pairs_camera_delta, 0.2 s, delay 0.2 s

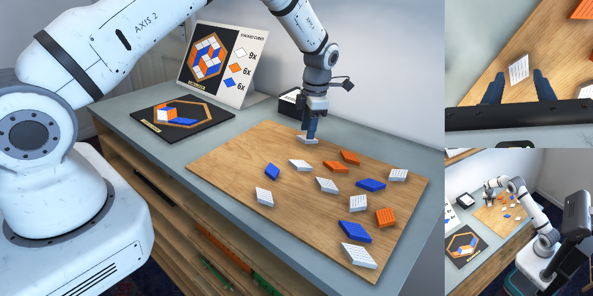R 256 -52 843, 1 84 54, 5 54 -84, 45. Base. Camera 466, -2 -84 -54

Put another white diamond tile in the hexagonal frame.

position x=+1 y=+14 z=+9 rotation rx=+0.1 ry=+0.1 rz=-0.2 | base forward=+0 left=+0 turn_left=+0.0
